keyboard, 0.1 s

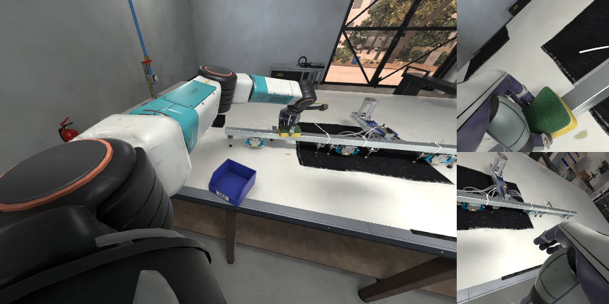R 481 153 222, 0 100 0, 85 0 53, 93, tips 15 -10 122, 21 103 119, 4 105 123, -13 105 119, -28 101 98. L 289 362 634, 0 100 0, -16 0 -99, 44, tips 16 -14 123, 21 -73 124, 4 -72 123, -13 -68 120, -28 -68 107. Camera 500, 0 62 78, 100 0 0

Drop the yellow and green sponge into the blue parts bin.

L> d4 x15
